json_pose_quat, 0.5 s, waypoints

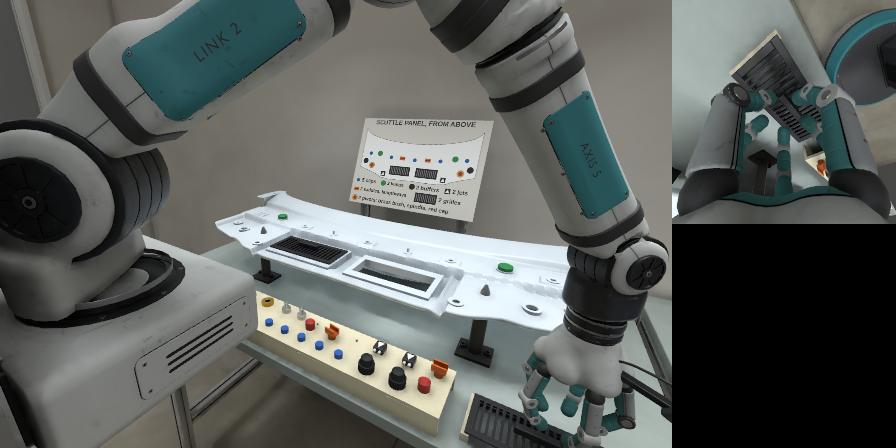R 395 -451 79, 0 0 -100, 1 100 0, 42, tips 0 -29 147, 28 -9 147, 17 24 146, -17 23 147, -28 -9 147. Base. Camera -66 -357 485, 80 50 -33, 53 -85 1
{"arm": {"position": [0.395, -0.451, 0.079], "rotation": [0.001, 0.006, 1.000, 0.000], "gripper": 0.042, "thumb": [0.000, -0.029, 0.147], "index": [0.028, -0.009, 0.147], "middle": [0.017, 0.024, 0.146], "ring": [-0.017, 0.023, 0.147], "little": [-0.028, -0.009, 0.147]}, "base": [0.000, 0.000, 0.000]}

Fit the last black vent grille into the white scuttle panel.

{"arm": {"position": [0.394, -0.452, 0.038], "rotation": [0.001, 0.003, 1.000, 0.000], "ring": [-0.016, 0.022, 0.147], "little": [-0.028, -0.008, 0.147]}}
